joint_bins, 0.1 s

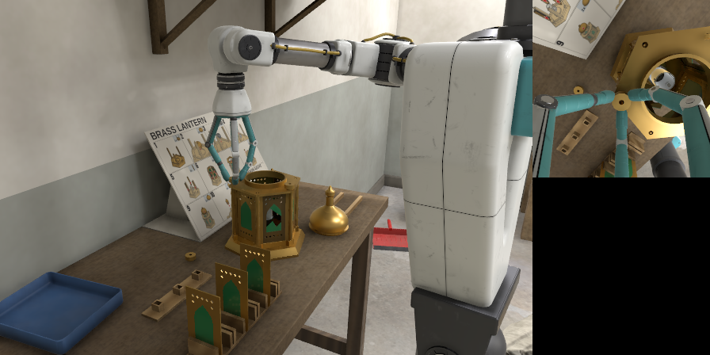R joints 89 47 -81 113 91 -97 -132, 556 -188 179, 0 0 -100, -95 -30 0, 19, tips 0 -16 199, 15 7 199, -13 8 199. Torso joints 351. Base. Camera -82 499 511, 59 -74 -33, -79 -62 -1

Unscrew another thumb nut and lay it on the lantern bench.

127 128 129 129 127 128 107 5 128 128 128 128 128 128 128 128 128 128 128 128 128
